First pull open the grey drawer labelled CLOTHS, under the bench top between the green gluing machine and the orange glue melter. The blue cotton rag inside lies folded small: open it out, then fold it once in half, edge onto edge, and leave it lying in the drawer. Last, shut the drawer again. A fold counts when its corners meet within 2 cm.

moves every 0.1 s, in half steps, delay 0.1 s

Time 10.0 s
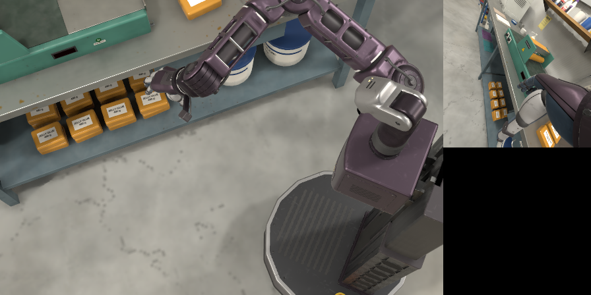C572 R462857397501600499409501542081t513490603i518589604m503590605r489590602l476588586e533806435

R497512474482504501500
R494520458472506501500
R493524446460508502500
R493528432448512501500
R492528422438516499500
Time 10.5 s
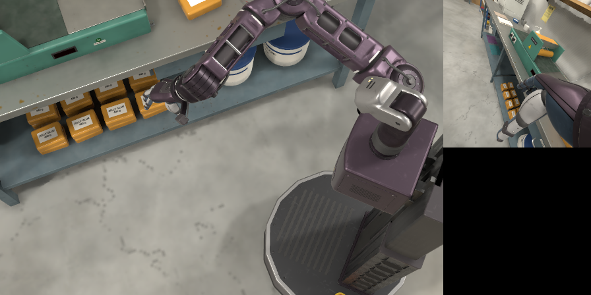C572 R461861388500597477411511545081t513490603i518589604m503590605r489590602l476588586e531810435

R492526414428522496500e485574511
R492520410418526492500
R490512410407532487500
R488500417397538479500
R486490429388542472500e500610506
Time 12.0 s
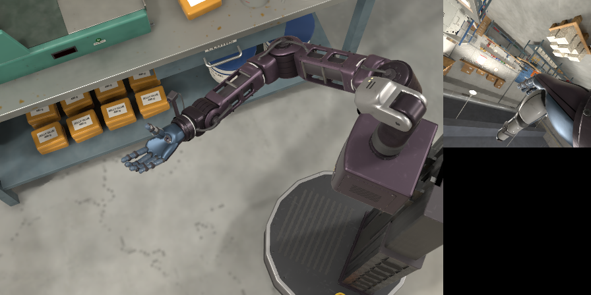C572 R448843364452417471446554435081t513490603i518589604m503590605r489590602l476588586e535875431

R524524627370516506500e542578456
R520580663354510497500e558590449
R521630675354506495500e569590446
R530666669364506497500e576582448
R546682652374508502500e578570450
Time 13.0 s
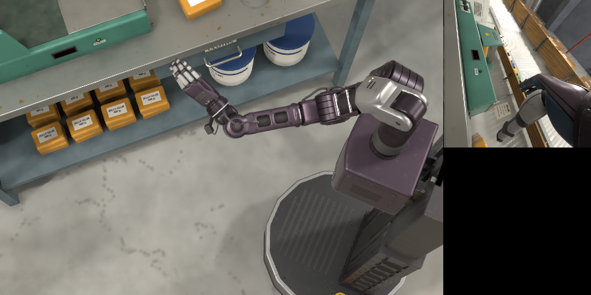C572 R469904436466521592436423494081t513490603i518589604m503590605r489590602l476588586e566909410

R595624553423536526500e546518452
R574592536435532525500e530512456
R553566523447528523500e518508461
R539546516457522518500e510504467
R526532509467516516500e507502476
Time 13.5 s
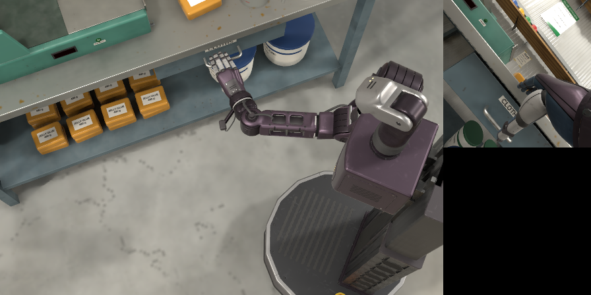C572 R492936449479571568463430561081t513490603i518589604m503590605r489590602l476588586e578913399

R520524505475512511500e505500482
R512514503484508509500
R506506502492504504500
hold
hold
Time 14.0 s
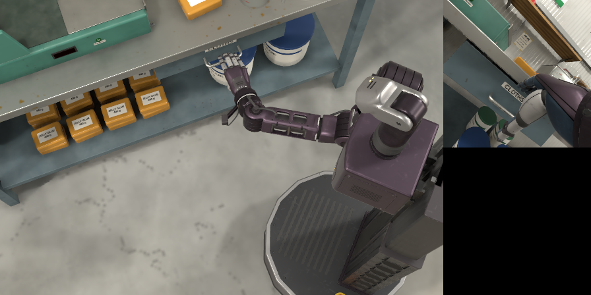C572 R496940451478579557473439575081t513490603i518589604m503590605r489590602l476588586e579913396

hold
hold
hold
R498498496
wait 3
R498516510500492500500t500511501i500489501m500488500r500488500l500491504e509500526
R495532524500484500500i500488501e517500555
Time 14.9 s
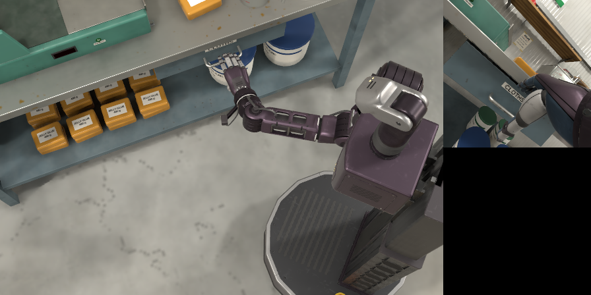C572 R495940450478579557473439575081t513490603i518589604m503590605r489590602l476588586e579913395

R494546540502478500500t500512501i500487501m500488500r500489500l500492504e520496581
R492552544502476500500t500511500i500489500m500488500r500489500l501492503e512488587
R492548538500482500500t500512500i500489500m500488500r500488500l501489502e500484572
R491538526t500511500i500490500m500488500r500488500l500491501e486488543
R491526516t500505500i500499500m500499500r500494500l500494500
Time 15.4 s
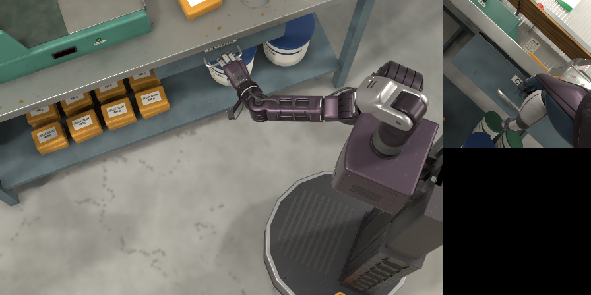C572 R493951459469579553461438569051t513507605i518570606m503571605r490572602l477574592e581911412

R493516510t501516498i500493499m500496499r500496500l500496500
R494508504t500503500i500499500m500498500
Rt500503499i500496499m500498499r500496500l500495500
R500502498t501511497i500491498m500496499
Rt500497500i500497500m500498500r500500499l499500500
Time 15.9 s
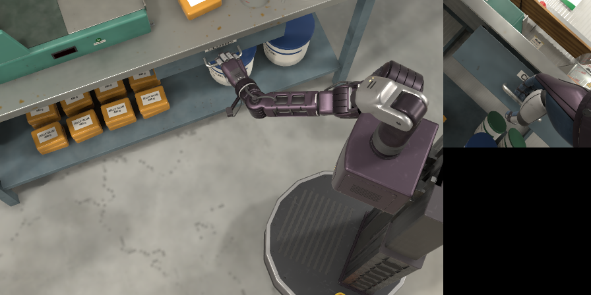C572 R492955462469579553461439569035t513518604i518566605m503565605r490564602l477566592e578910415

Ri500497500r500501500l500502500
Rm500499501l500502500
Rt499502501i500500501m500501500r500496500l500495500
Rt500504500i500501500r500495500l500495500
Rr500495500l500495500
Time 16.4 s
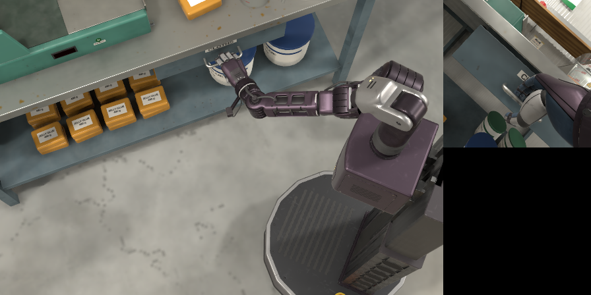C572 R492955462469579553461439569036t513516604i518565605m503564605r490563602l477565592e578910415

Rt500504500i500499499r500501500l500495500
Ri500499500r500500499l500495500
Rt500503500l500495500
Rt500504500i500499500r500499500l500495500
Ri500499500r500500501l500494500
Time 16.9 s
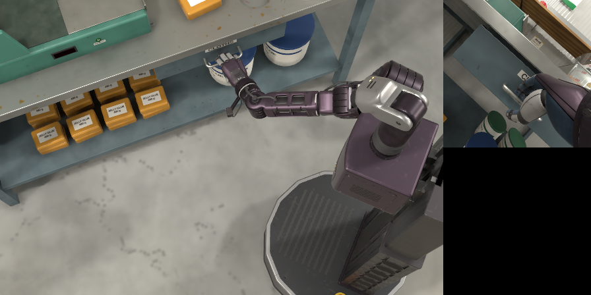C572 R492955462469579553461439569030t513523604i518566605m503565605r489563602l476556592e578910415

Rt500503500r500500501l501494500
Rt500503500r500500499l501499500
Rt500503500r500500499
Rt500503500
Rt500503500
Rt500503500
Rt500503500
Rt499503500
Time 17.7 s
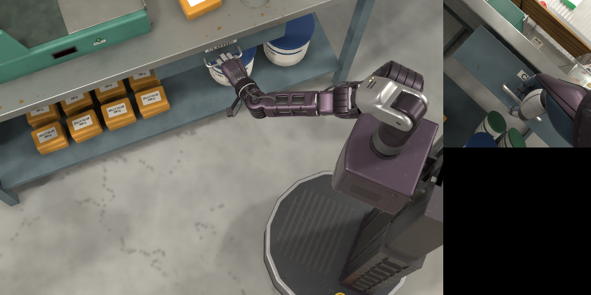C572 R492955462469579553461439569023t513530604i518566605m503565605r489563602l477554592e578910415

Rt499503500
Rt500503500
Rt500503500
Rt500504500
Rt500502499i500498500m500499500l500507499
Rt502512494i500492499m500496499r500499500
Rt503523487i500485497m500493498r500497500
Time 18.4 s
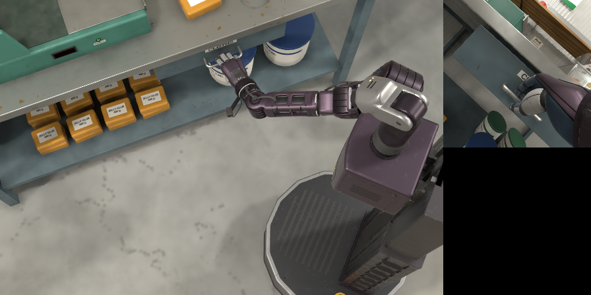C572 R492955462469579553461439569016t513536604i518566605m503565605r489563602l477557592e578910415

Rt504528481i499480495m500490497r500496499l500503500
Rt503520487m500492498r500496499l500501500
Ri499482495m500492498r501496499l500499500
Rt502516489i500481495l500498500
Rt502517489l500498500
Rm501492498
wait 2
R507500478500498500500
R516500453498496498500
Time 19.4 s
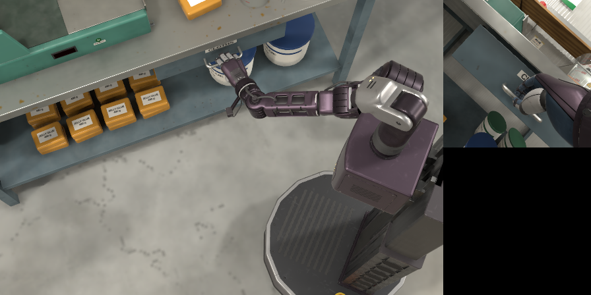C572 R492955462469579553461439569003t514547599i518563605m504562605r490560601l477560591e578910415

R526498425498494498500
R531498408498492498500e549512474
R535498400498492498500m500491497e551508479
R535500398496492498500e547506476
R535502396496490498500
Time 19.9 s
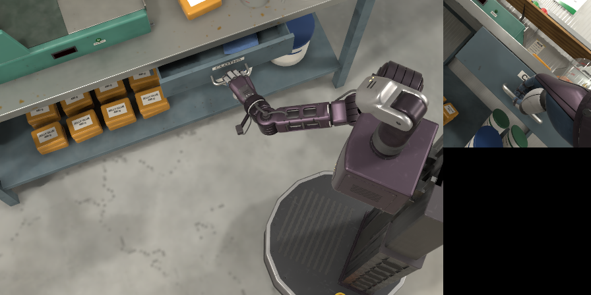C572 R498955445467580550456440567002t515548599i517563605m504561605r490560601l477559591e588913410

R535504394496490498500
R535504396498490496500
R535506396498490496500i500479494r500497500
R537504396496490496500
R537504398496490498500
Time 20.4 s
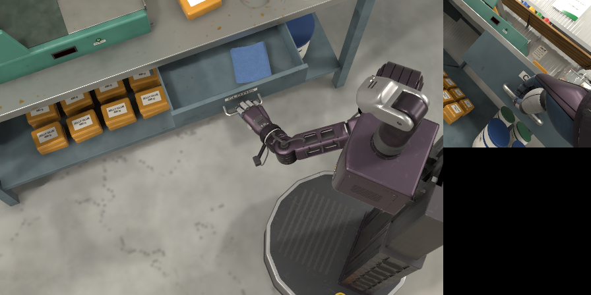C572 R508955420465582546450443565002t515548599i517564605m503561604r490559601l477559591e599914400

R535504398496490496500t501515490
R535504398496490496500
R535506398496490496500e524494461
R533506402496492498500e520494463
R524506419496492498500e512494469
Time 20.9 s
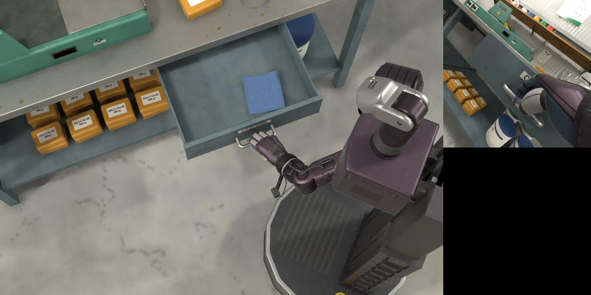C572 R516955398464584541445445563001t516548599i517564605m503560604r490557601l477559591e607913389

R517506439t499515490r499498500e505498484
R506506466e498500496
hold
R496506496500498496500t498515490r500501500
hold
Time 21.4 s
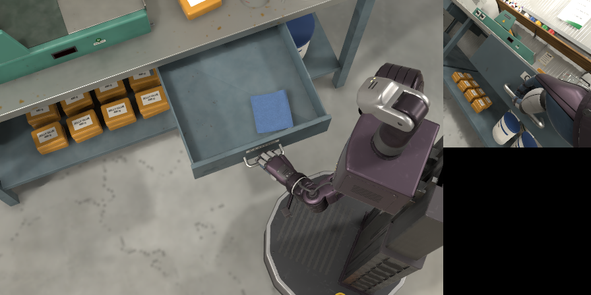C572 R522955383462584538442446562001t516548599i517564605m503560604r489556602l477559591e609912385

hold
Rt498514491r501498500
R498500498500500500500
hold
Rr500501500
hold
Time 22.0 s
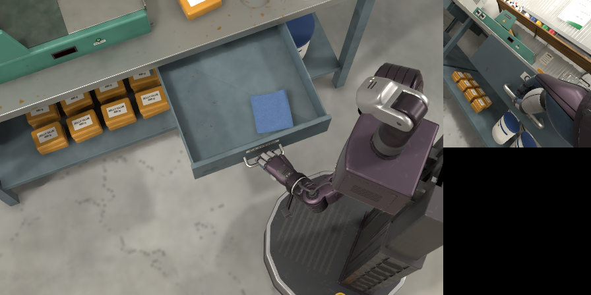C572 R522954383463585539442447562001t516547599i517563605m503560604r490557602l477559591e609912385

R498500498500500500500
Rt497515490r500498499l500499500
Rr500496499
hold
hold
Rr500500501
hold
hold
Rt497513492i500484496m501495499r500501500
Rt499505497i500494499m500498499
Rt500499500i500501500m500501500l500501500
Rt500498500i500502500m500502500r500501500
Rr500499500l500499500
Rr500499500l500499500
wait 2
Ri501499500
hold
R498502502500498498500
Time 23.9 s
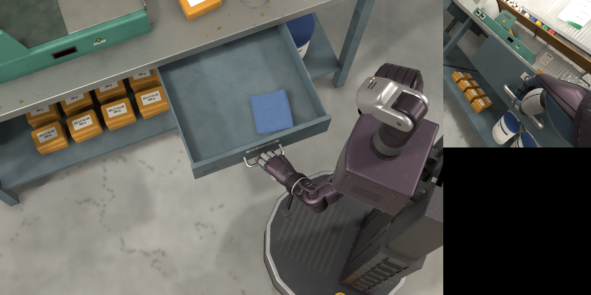C572 R522954383463584539442446562006t515545600i517566605m503562604r490557602l476558591e609912385

hold
Ri500498500m500499500
Rm500496500
Rt499500501m500494500
Rm500493500
R502498498498496500500m500493499
R508488492498488500500m500493498
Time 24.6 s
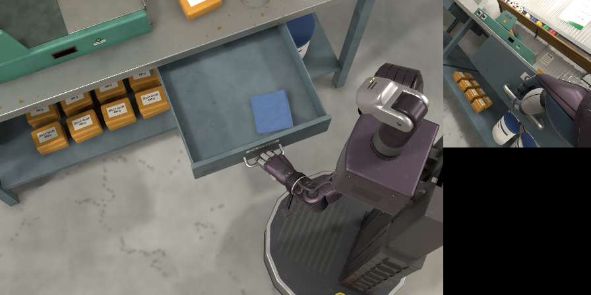C572 R522954383463585538441447561005t515545601i517565605m503559605r490556602l476558591e609912386

R513472487498478498500t499500499m500493497
R513450483498470496500m500492497
R509434488498464494500t500496500i500497500
R500428496496464492500t499485503i500495500m500502501
R494428502495464488500t499482504i500493500m500504502e515494557
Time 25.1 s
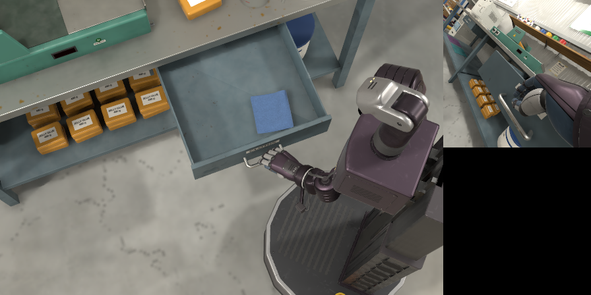C572 R524943380458587527427450547001t515543600i517563605m503551602r490556602l476558591e617910392

R492432508493464488500t498484503m500505502
R495440520493464486500t499490502
R498448544493468484500t499494501r500501500
R503464568493474480500
R507486592495480478500e486460631
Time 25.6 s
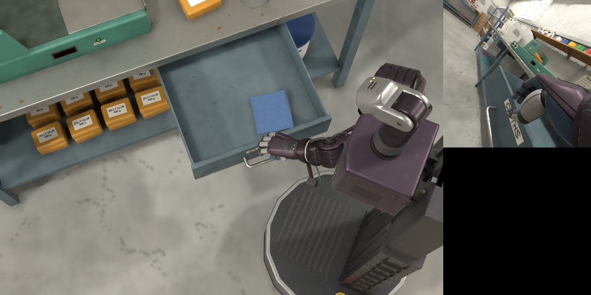C572 R524928386464593511411462526019t513524604i517557605m503556605r490556602l476558591e618908410

R509504606495484476500
R510514612495486476500t500499500
R509518600495484476500
R504526578497478476500
R499534554499472476500
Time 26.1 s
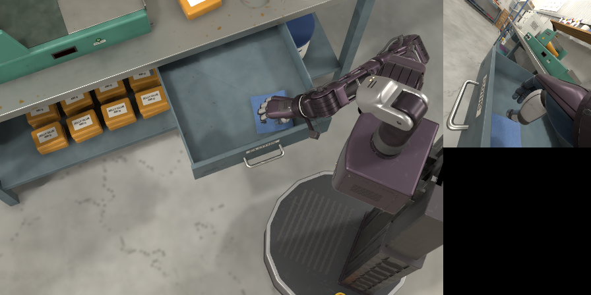C572 R526930411482598503402482512021t513523604i517556605m503556605r490557602l476558591e615894441

R496540538499470478500
R497538528499472482500
R499530520499476486500
R499520512500484490500
R498510506
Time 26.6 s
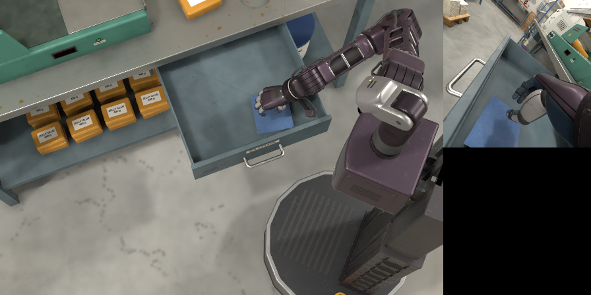C572 R526939420498600500401498489021t513523604i517556605m503556605r490557602l476558591e609883454

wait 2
R500500498
hold
R500500498
hold
R500498496
hold
R500500498
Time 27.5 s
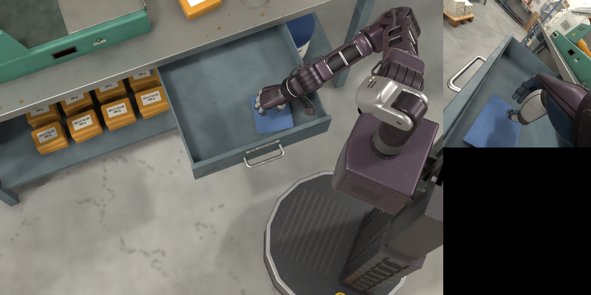C572 R526940420499600500401499488021t513523604i517556605m503556605r490557602l476558591e608882455

hold
R500504500t500494500i500505500m501506500r500505500l501506500
R500534508500498500500t500484500i500515500m501515501r500511500l500514501
R501566514500496500500m500515500r500511500
R501574512r500511500l501508500
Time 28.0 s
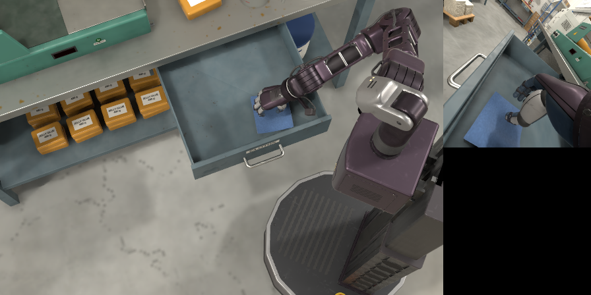C572 R526944421499600500401499487038t512514604i517565605m504565605r490564602l476568593e608883454

R500560506m500504500l501504499
R500536500
R500514498
hold
hold
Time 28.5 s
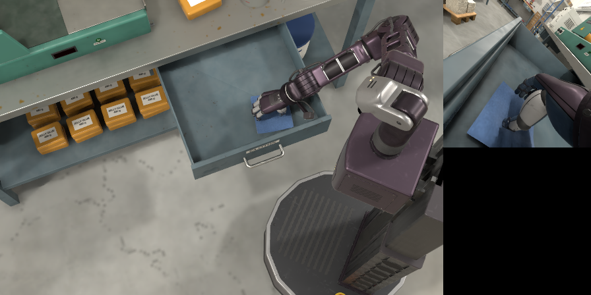C572 R527955422499600500401499486052t512507604i517571605m504572605r490572602l477574592e608887451

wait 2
R498504500
R498508500
R498510500
R500510498
R500510498
R500508498
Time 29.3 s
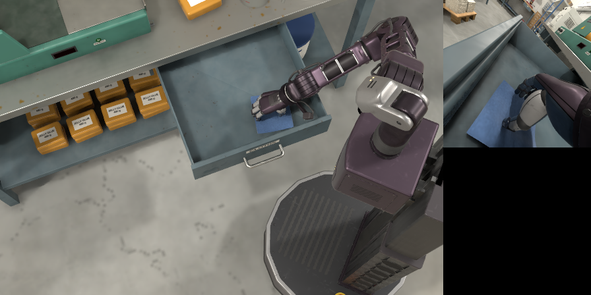C572 R526956423499600500401499486052t512507604i517571605m504572605r490572602l477574592e607887451

R498508498
R500510498
R500512498
R500498500i501501500
hold
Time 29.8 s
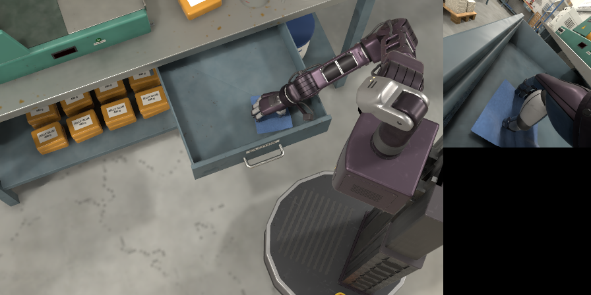C572 R526958422498600500401498486052t512506604i517571605m503572605r490572602l477574592e607888450

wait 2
R500500498
Rm499501500
R500502498t500506500i500495500m500495500r500495500l500495500
hold
R500504498i500495500r500495500
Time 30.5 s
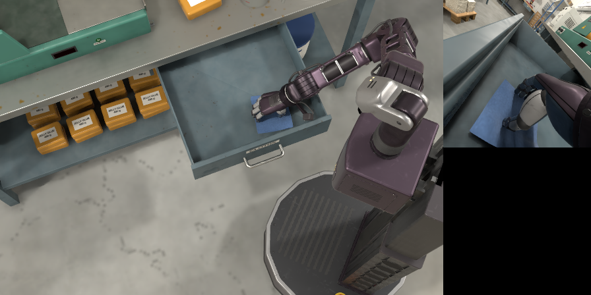C572 R526958423499600500401499486049t512509604i518570605m503570605r490570602l477572592e607888450

Rt500505500i500495500m500495500r500495500l500496500
Rt500504500i500495500m500495500r500495500l500495500
R500504500t500504500i500495500m500495500r500495500
Rt500504500i500495500m500495500r500495500l500496500
Rt500504500i500495500m500495500r500495500l500495500
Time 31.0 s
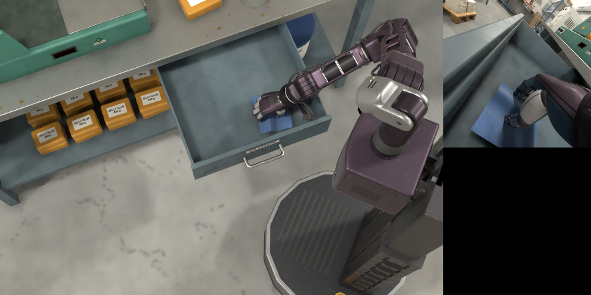C572 R526958422498600500401498486037t513514604i518564605m504564605r490563602l477565592e607888450

Rt500504500i500495500m500495500r500494500
R500506500t500504500i500495500m500495500r500494500l500495500
Rt500505500i500495500m500495500r500494500l500495500
Ri500495500m500495500r500494500l500495500
R502504500t500505500i500494500m500495500r500494500l500495500
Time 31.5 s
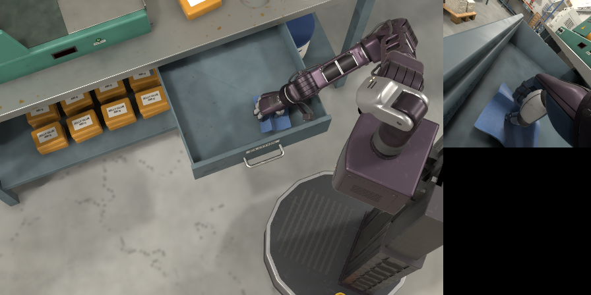C572 R526958423498600500401498486028t512518605i518559606m504558605r490554602l477558592e607888450

Rt500506500i500494500m500495500r500494500l500495500
R502506500t500506500i500493500m500495500r500494500l500495500
Rt500506500i500493500m500495500r500494500l500495500
Rt500506500i500493500m500495500r500494500l500495500
Rt500506500i500492499m500495500r500494500l500495500
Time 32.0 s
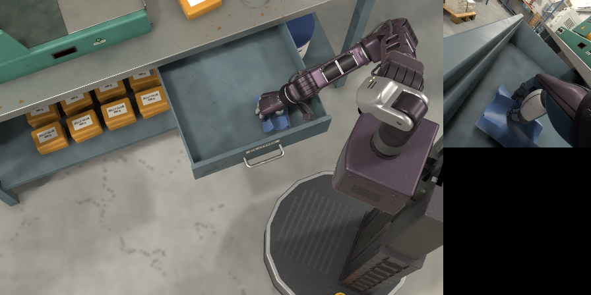C572 R526958423498600500401498486015t512524605i518552606m504552605r490545603l477550592e607888450

Rt500507500i500492499m500495500r500494499l500495500
R502504500t500507500i499492499m500495500l500495500
Rt501508499i499493499m500495500l500494500
R502506498t501509499i500493498m500495500r500499500l500495500
Rt501509499i500494498m500494500
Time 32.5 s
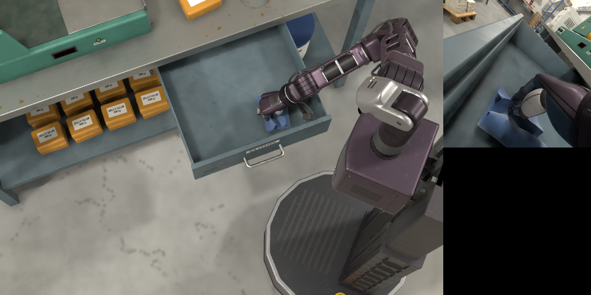C572 R526958423498600500401498486002t512530605i518544606m504545606r489539602l476543592e607888450

Rt501504499i500494498m500494499
Rt501510497m500498498
R502506500t502515495i498492497m500497498
Rt502516495i498492497m500497498
hold
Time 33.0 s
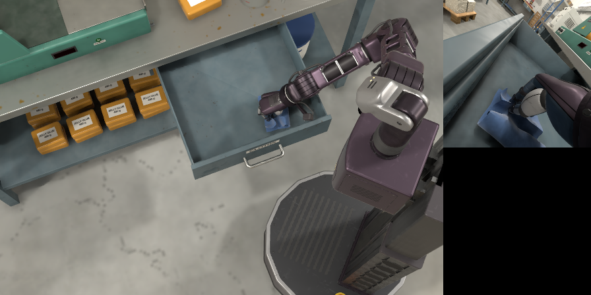C572 R526958423498600500401498486000t512531606i518543606m503543605r489538602l476540592e607888450

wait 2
R500496500
R502484500
R502470502
R504458504
R508452506
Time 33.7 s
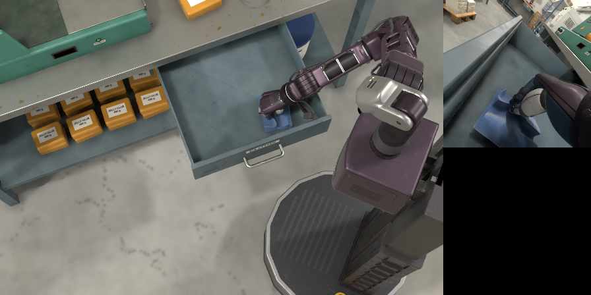C572 R527955423499600500401499486000t511531606i517542606m503542605r489539602l476540592e608886451

R512450505
R512460505
R508472504
R504486502
hold
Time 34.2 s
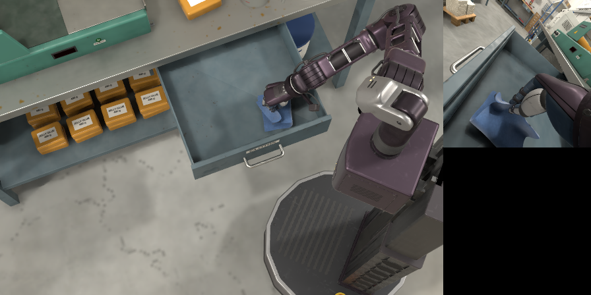C572 R529944424499600500401499486000t511531606i517542606m503543605r489538602l476540592e611880456

hold
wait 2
R494512494
R488526491
R484538491
R484544493
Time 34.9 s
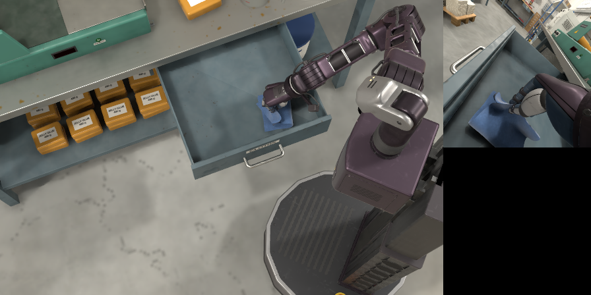C572 R529945424499600500401499486000t511531606i517542606m503543605r489538602l476540592e610881455

R488544493
R494538494
R500530498
R502522498
hold
